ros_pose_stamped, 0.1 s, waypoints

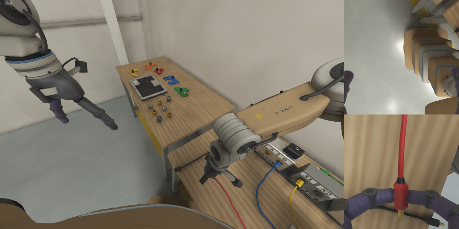R 262 -117 927, 2 -3 -100, -75 66 -4, 9, tips 0 -14 129, 0 12 128. L 257 275 1207, 0 0 -100, 0 -100 0, 126, tips 0 75 146, 0 -74 147. Base. Camera 95 14 1453, 68 10 -73, 15 -99 0
right_pose: {position: {x: 0.2623, y: -0.1167, z: 0.9272}, orientation: {x: -0.410, y: 0.912, z: -0.020, w: 0.003}}
right_gripper: {position: 0.0094}
right_thumb: {thumb_x: 0.0000, thumb_y: -0.0143, thumb_z: 0.1291}
right_index: {index_x: 0.0000, index_y: 0.0117, index_z: 0.1280}
left_pose: {position: {x: 0.2573, y: 0.2755, z: 1.2067}, orientation: {x: 1.000, y: 0.000, z: 0.001, w: 0.000}}
left_gripper: {position: 0.1261}
left_thumb: {thumb_x: 0.0000, thumb_y: 0.0746, thumb_z: 0.1460}
left_index: {index_x: 0.0000, index_y: -0.0740, index_z: 0.1466}
base: {forward: 0.0000, left: 0.0000, turn_left: 0.000}

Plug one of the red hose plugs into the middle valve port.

right_pose: {position: {x: 0.2867, y: -0.1661, z: 0.9212}, orientation: {x: -0.249, y: 0.967, z: -0.047, w: 0.011}}
right_gripper: {position: 0.0000}
right_thumb: {thumb_x: 0.0000, thumb_y: 0.0046, thumb_z: 0.1132}
right_index: {index_x: 0.0000, index_y: -0.0124, index_z: 0.1149}
left_pose: {position: {x: 0.2576, y: 0.2744, z: 1.2069}, orientation: {x: 1.000, y: 0.000, z: -0.001, w: 0.000}}
base: {forward: 0.0000, left: 0.0001, turn_left: 0.000}
